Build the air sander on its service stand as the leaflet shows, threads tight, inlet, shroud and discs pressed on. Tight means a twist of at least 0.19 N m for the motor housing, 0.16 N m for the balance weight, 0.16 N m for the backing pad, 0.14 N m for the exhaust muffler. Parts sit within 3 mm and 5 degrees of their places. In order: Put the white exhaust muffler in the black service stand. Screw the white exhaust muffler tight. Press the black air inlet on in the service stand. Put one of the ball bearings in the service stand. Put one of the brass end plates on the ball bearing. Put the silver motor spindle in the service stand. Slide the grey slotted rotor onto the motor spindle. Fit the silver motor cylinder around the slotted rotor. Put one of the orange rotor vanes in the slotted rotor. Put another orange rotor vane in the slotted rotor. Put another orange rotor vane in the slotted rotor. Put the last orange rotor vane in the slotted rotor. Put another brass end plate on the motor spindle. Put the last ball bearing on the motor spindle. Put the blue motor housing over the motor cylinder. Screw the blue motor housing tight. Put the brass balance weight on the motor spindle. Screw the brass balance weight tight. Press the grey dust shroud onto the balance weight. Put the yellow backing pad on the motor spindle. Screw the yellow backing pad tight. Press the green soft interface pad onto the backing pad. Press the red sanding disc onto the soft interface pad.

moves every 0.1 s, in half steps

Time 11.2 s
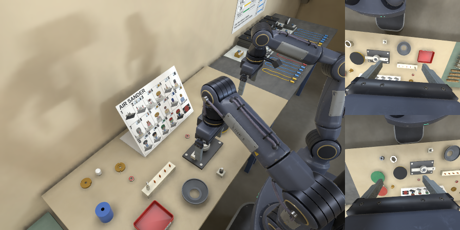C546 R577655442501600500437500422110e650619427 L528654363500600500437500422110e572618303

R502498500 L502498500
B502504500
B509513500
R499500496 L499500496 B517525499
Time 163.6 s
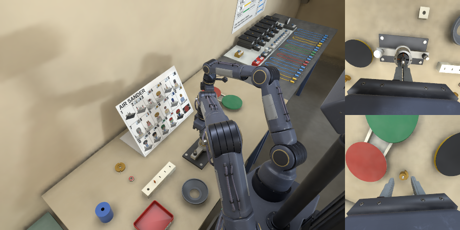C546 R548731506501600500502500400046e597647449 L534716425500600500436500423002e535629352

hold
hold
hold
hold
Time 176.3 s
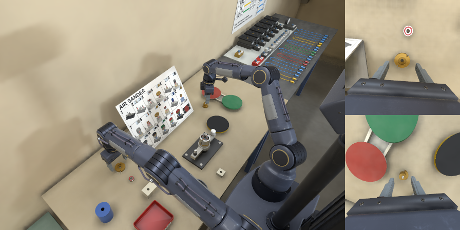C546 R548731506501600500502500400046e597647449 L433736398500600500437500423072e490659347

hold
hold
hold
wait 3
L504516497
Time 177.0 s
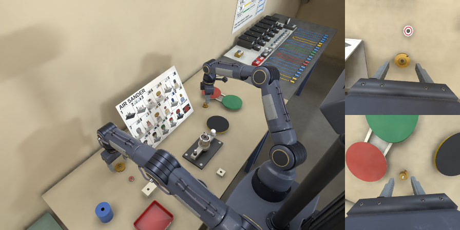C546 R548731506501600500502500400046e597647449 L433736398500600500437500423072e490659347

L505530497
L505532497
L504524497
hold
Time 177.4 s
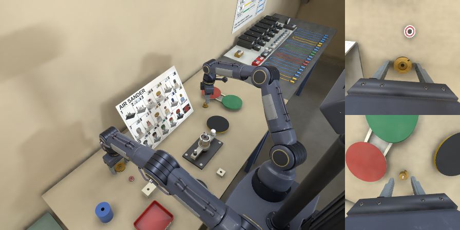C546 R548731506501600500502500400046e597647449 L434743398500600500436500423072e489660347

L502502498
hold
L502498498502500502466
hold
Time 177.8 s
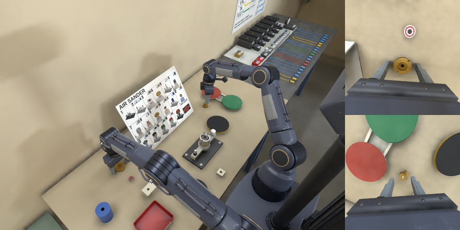C546 R548731506501600500502500400046e597647449 L434743398500600501437500423072e489660347

L502498498500500500500
hold
hold
hold
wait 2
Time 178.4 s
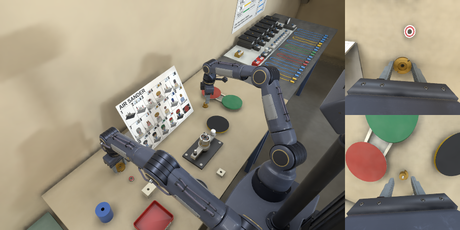C546 R548731506501600500502500400046e597647449 L434743398500600500437500423049e489660347

L502476498
L504450499
L513428501
L526422505500504500500
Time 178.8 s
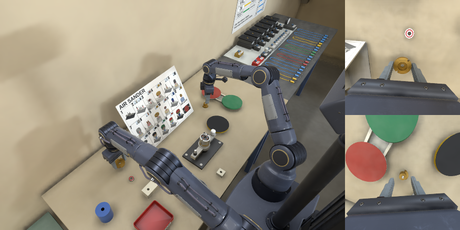C546 R548731506501600500502500400046e597647449 L436732398500600500436500423049e491656346

L554430513500514500500
L582444520500522500500
L596458521500526500500
L601466522500526500500
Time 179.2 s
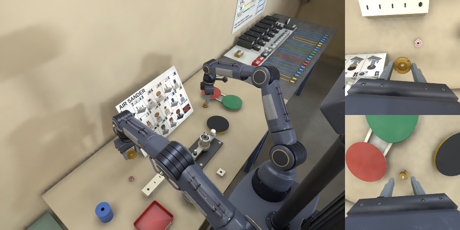C546 R548731506501600500502500400046e597647449 L453721402499600500425500434049e499644343

L600468520500526498500
L598468519500526498500
L600466520500526500500
L599468522500526500500
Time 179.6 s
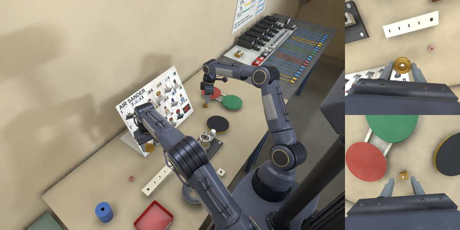C546 R548731506501600500502500400046e597647449 L474714407499600500413500450049e509634340

L599468524500526500500
L594468521500526500500
L596468519500526498500
L597470517500526498500
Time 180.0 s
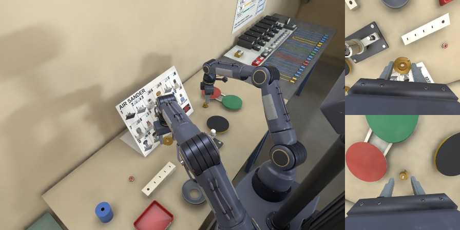C546 R548731506501600500502500400046e597647449 L495708412500600500405500468049e516629339

L602470518500526500500
L600472520500524500500
L599472522500524500500
L599472522500526498500
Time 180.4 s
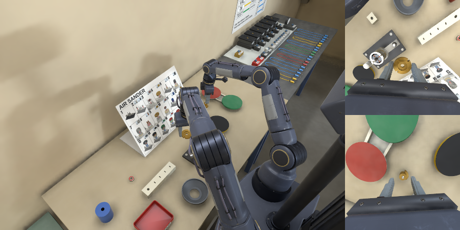C546 R548731506501600500502500400046e597647449 L517702417499600500401499486049e524626340

L597470525500526500500
L591474526500524500500
L576492521500520500500
L556512513500516498500
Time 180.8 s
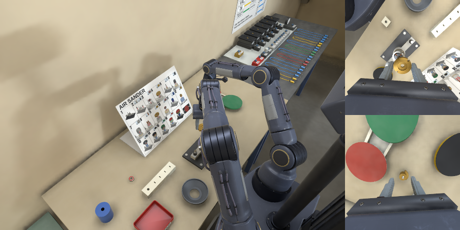C546 R548731506501600500502500400046e597647449 L535699422499600500400499503049e530626344

L529526504
L507532496502502500500
L499526494
L499516494
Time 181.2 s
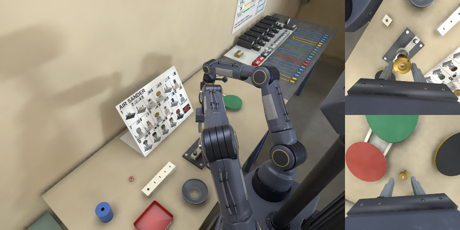C546 R548731506501600500502500400046e597647449 L537705422500600500400500505049e531626346

L499508496
hold
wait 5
L502498498
L502500500
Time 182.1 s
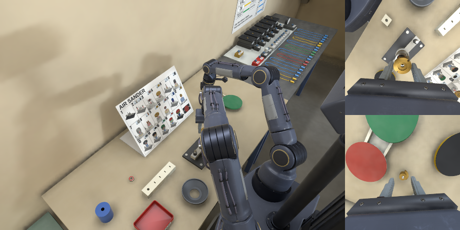C546 R548731506501600500502500400046e597647449 L537706422500600500400500505049e530627346

L502502500
L502506500
L500508498
L500508498
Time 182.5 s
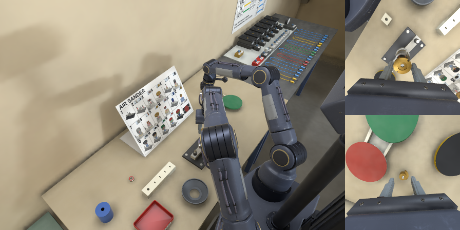C546 R548731506501600500502500400046e597647449 L537708422500600500400500505049e530627347

L500508498
L499508496
L501508496
L503508495
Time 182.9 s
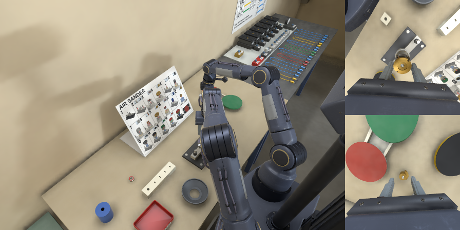C546 R548731506501600500502500400046e597647449 L537710422500600500400500505049e530627347

L501508496
L499508496
L498508498500500498500
L500508498
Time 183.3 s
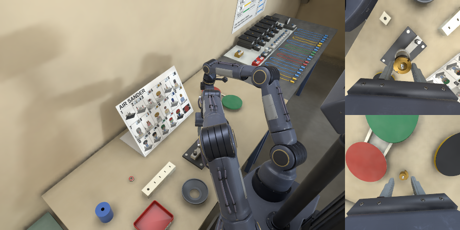C546 R548731506501600500502500400046e597647449 L537712422500600500400500505049e530628348

L499508496
L501508496
L501508496
L500510498
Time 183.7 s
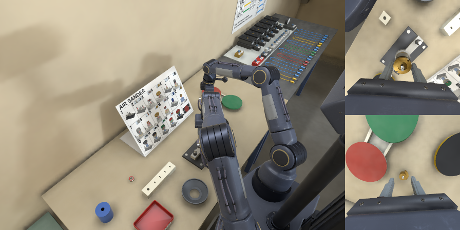C546 R548731506501600500502500400046e597647449 L537714422501600500400501505049e530628348

L500512498
L500510498
L499508496
L499498496
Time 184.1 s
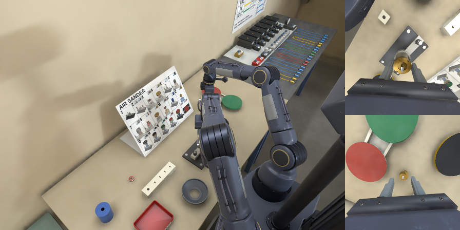C546 R548731506501600500502500400046e597647449 L537716422500600500400500505049e529629349

hold
L502498498
L502498498
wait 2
L500498498500500500514
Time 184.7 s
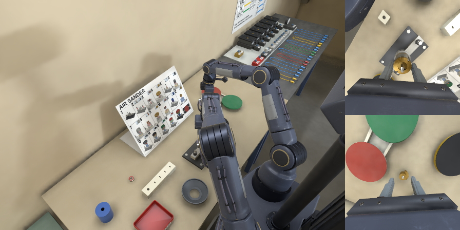C546 R548731506501600500502500400046e597647449 L537716422501600500400501505049e529629349

L500498498500500500509
hold
hold
L501488496
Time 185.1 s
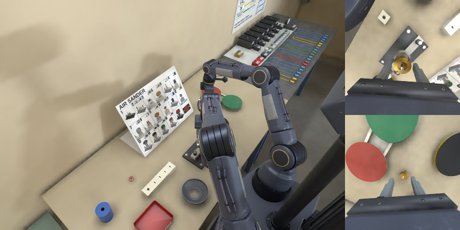C546 R548731506501600500502500400046e597647449 L537715422501600500400501505058e529629349

L501466496
L497442495
L487426488
L469430478500496500500
